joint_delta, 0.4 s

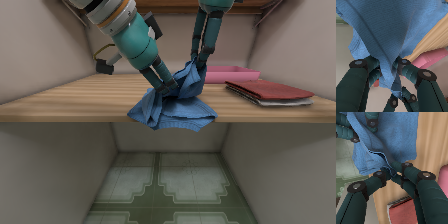R joints 111 56 -69 118 79 -88 87, 490 -63 932, 33 7 -94, 94 1 33, 0, tips 0 -7 147, 12 7 148, -12 5 148. L joints 102 60 -80 136 -139 64 123, 465 12 880, 54 -43 -72, 84 30 44, 0, tips 0 7 147, 12 -5 148, -12 -6 148. Torso joints 396. Base. Head 2 28. Camera 188 3 950, 88 3 -47, 3 -100 0

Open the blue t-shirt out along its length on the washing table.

R492512516482518520476500t500513495i500491496m500490496 L576517507446687485385501t500487494i500511495m500510495 B500500500 E500500
